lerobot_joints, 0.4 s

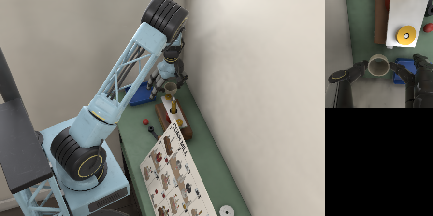R joints -12 45 28 107 -33 36 -109, 598 350 78, 0 0 -100, -98 18 1, 52, tips 0 -39 176, 30 99 175, 0 36 178, -30 95 175. Torso joints 541. Camera -52 -772 1482, 30 56 -77, 88 -48 -1
{"j1.pos": -11.8, "j2.pos": 45.3, "j3.pos": 27.6, "j4.pos": 106.8, "j5.pos": -33.2, "j6.pos": 36.2, "j7.pos": -109.4, "grip.pos": 34, "thumb_x.pos": 0.0, "thumb_y.pos": -39.1, "thumb_z.pos": 175.7, "index_x.pos": 30.3, "index_y.pos": 99.2, "index_z.pos": 174.9, "middle_x.pos": 0.0, "middle_y.pos": 36.1, "middle_z.pos": 177.8, "ring_x.pos": -30.3, "ring_y.pos": 95.2, "ring_z.pos": 175.4, "t1.pos": 541.4}

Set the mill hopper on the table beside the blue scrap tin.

{"j1.pos": -13.1, "j2.pos": 47.2, "j3.pos": 25.9, "j4.pos": 107.0, "j5.pos": -35.0, "j6.pos": 33.3, "j7.pos": -107.9, "grip.pos": 24, "thumb_x.pos": 0.0, "thumb_y.pos": -23.6, "thumb_z.pos": 171.9, "index_x.pos": 30.3, "index_y.pos": 99.7, "index_z.pos": 174.5, "middle_x.pos": 0.0, "middle_y.pos": 13.0, "middle_z.pos": 170.9, "ring_x.pos": -30.3, "ring_y.pos": 94.8, "ring_z.pos": 175.6, "t1.pos": 541.5}
